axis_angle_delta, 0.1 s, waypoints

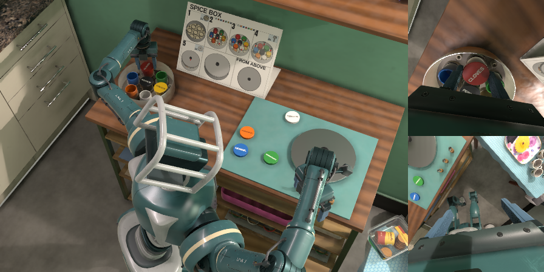R 351 -225 1132, 0 0 -100, 0 -100 0, 110. L 195 733 872, 0 0 -100, 90 -43 0, 57. Base. Camera -147 -690 2348, 22 54 -81, 90 -43 -4

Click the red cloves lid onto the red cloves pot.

right position: 0.0 0.0 0.0
left position: 0.1 0.0 -0.7; rotation: 0.16 -0.98 0.07 0.4; gripper: 4.7
base: 0.0 0.0 0.0
